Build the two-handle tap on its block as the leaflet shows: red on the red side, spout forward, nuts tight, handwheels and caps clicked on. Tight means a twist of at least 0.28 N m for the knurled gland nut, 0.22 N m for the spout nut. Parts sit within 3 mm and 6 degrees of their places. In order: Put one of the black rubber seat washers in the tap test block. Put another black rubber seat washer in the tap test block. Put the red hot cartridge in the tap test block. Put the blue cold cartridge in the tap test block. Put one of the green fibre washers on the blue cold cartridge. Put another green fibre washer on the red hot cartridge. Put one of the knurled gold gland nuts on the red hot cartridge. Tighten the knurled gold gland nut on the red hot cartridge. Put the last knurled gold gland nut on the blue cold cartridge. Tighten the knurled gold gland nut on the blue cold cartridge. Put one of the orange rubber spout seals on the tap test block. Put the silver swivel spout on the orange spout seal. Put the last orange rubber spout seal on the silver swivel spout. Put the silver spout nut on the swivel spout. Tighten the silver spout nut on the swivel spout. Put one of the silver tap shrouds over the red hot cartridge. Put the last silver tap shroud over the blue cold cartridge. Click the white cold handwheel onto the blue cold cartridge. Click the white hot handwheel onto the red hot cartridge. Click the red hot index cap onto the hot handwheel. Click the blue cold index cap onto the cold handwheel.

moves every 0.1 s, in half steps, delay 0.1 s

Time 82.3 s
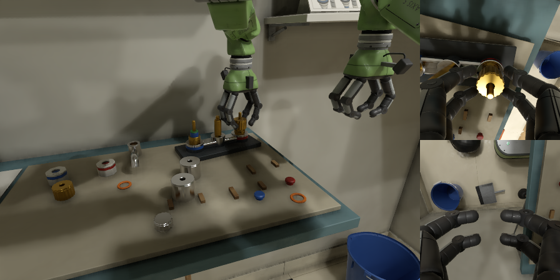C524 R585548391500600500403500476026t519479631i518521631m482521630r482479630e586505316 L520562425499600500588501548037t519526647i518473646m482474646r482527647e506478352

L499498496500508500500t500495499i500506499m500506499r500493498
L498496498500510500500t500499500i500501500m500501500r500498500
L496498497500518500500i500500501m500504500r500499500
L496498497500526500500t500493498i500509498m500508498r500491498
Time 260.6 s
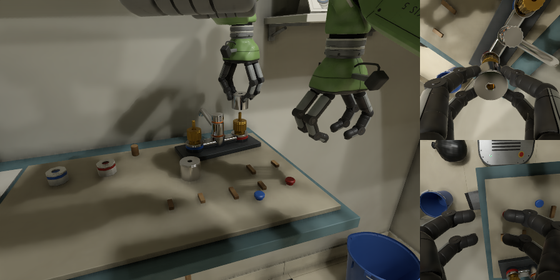C524 R556548363500600500403500475035t519474631i518525631m482524630r482475631e589511298 L520543425500600499419501558027t519522646i518479646m482476646r482524646e505484349

Li501508498m501511497r501488497
Lt499495498i502507498m501511497r502489497
L501502496i502507498m502510497r502489497
L501510494i502507498m502510497r502490497
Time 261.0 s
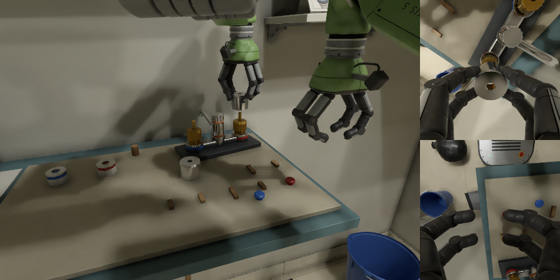C524 R556548363500600500403500475035t519474631i518525631m482524630r482475631e589511298 L520543425500600499419500558027t519522646i518479646m482477646r482524646e505484349

L501518494i502507497m502511497r502488496
L500524498t499494498i502509497m502512496r502487496
L498532500i502509497m502513496r502486496
L498542500t499493498i502510497m502514496r502485496
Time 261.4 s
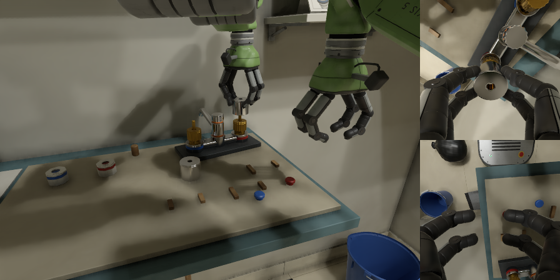C524 R556548363500600500403500475035t519474631i518525631m482524630r482475631e589511298 L520548425500600499419500558027t519522646i518479645m482477646r482524646e505486349

L496546497i502511497m502514496r502485496
L497546495t499492497i502512496m502515495r502484495
L499538496t499493498i502510497m502514496r502486496
L500528498i502511497m502515496r502486496
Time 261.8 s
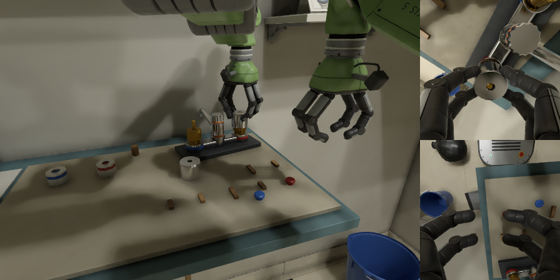C524 R556548363500600500403500475035t519474631i518525631m482524630r482475631e589511298 L520557425500600499419500558027t519522646i518479645m482477646r482524646e505489349

L502518498t499494498i502510497m502513496r502486496
L500512498i502510497m502513496r502487496
L500504498i502509497m502513496r502487496
Lt499493498i502511496m502515495r502485495
